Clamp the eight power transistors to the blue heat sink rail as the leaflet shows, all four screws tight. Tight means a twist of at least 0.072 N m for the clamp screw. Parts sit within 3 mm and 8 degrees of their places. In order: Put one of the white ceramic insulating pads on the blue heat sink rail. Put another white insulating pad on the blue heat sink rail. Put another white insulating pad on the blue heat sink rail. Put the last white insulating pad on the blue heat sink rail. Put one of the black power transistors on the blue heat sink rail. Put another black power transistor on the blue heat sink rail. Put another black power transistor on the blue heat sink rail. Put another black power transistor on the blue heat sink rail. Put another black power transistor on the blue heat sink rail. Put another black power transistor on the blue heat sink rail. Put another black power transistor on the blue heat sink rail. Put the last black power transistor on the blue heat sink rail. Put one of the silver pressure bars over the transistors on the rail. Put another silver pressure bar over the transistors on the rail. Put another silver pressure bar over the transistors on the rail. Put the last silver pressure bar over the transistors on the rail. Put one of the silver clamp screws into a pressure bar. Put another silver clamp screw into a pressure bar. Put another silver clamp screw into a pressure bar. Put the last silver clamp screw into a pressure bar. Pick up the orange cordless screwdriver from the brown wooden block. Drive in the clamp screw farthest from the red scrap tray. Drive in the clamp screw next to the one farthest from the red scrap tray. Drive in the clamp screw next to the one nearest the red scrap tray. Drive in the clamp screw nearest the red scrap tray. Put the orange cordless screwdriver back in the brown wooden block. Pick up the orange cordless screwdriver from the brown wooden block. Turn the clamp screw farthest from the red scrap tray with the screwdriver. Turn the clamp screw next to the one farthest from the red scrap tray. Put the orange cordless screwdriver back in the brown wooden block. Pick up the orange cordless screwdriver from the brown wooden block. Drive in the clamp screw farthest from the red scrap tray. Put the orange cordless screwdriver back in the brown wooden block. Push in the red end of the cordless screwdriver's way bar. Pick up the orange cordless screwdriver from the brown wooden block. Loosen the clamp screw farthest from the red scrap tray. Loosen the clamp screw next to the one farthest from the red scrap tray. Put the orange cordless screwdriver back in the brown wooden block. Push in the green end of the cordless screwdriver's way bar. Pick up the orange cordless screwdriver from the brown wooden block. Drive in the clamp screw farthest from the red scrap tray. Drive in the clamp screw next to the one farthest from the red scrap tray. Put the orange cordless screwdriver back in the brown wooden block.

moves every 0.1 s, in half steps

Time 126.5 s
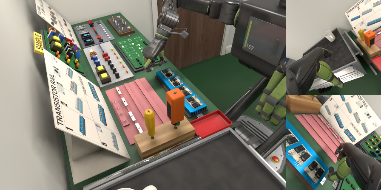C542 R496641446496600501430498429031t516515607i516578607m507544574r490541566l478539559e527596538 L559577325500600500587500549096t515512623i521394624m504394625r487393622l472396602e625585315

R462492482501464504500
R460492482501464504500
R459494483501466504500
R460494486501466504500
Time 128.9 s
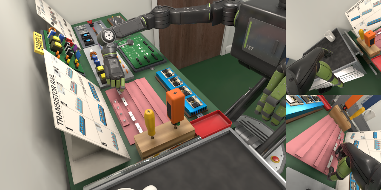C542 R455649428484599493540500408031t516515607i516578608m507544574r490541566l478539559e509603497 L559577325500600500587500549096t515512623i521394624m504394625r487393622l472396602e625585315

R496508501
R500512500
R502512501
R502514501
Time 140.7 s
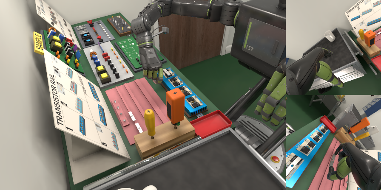C542 R498638424488599495541500409029t516517608i516577609m507545564r490543557l478541552e515596518 L559576325500600500587500549096t515512623i521394624m504394625r487393622l472396602e625585315

R590512535
R581520531501500496500
R561528525e517504532
R542530519501500496500
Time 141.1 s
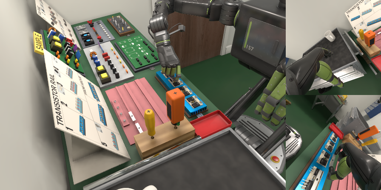C542 R515642431490599496540500409029t516517608i516577609m507545564r490543557l478541552e520598527 L559577325500600500587500549096t515512623i521394624m504394625r487393622l472396602e625585315

R520520508
R508508502
R502498501
hold
hold
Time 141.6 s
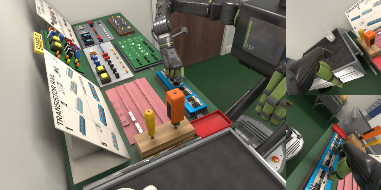C542 R518645432492600496540500409029t516517608i516577609m507545564r490543557l478541552e520598529 L559577325500600500587500549096t515512623i521394624m504394625r487393622l472396602e625585315

hold
R501502496
R500504492501502498500
R500506494
R501508498
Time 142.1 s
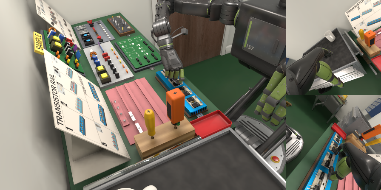C542 R518646431493600497540500408029t516517608i516577609m507545564r490543557l478541552e520599527 L559577325500600500587500549096t515512623i521394624m504394625r487393622l472396602e625585315

R502508501
R504504501
R506500502501500498500
R507500504504500493500
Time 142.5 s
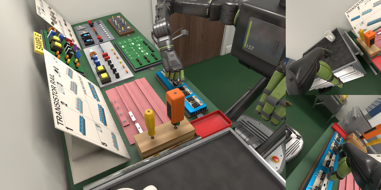C542 R518647431493600497540500408029t516517608i516577609m507545564r490543557l478541552e519599527 L559577325500600500587500549096t515512623i521394624m504394625r487393622l472396602e625585315

R503500503506500487500
R500500500508500481500
R497500497507500483500
R497500497506500487500
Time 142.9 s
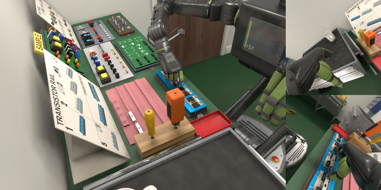C542 R518648431505600502540500408029t516517608i516577609m507545564r490543557l478541552e518600524 L559577325500600500587500549096t515512623i521394624m504394625r487393622l472396602e625585315

hold
R502498501501500498500
hold
hold
